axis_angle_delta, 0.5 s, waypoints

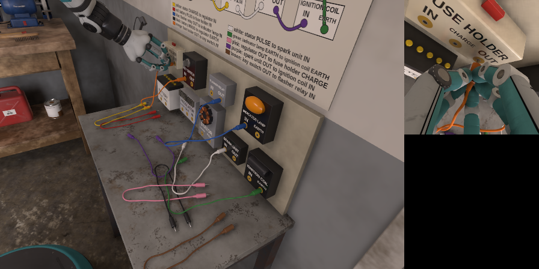R 741 -22 223, 71 -34 -61, -49 -87 -8, 9, tips 0 -12 147, 13 -4 147, 7 10 147, -8 12 148, -13 -4 147. Base. Camera 216 -711 553, 59 55 -59, 71 -70 5

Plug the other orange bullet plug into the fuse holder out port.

position: 0.0 0.0 0.0; rotation: 0.02 -1.00 0.01 0.1; gripper: 0.0; thumb: 0.0 0.8 -0.4; index: -1.0 0.4 -0.5; middle: -0.6 -0.9 -0.6; ring: 0.7 -1.0 -0.6; little: 1.2 0.3 -0.6
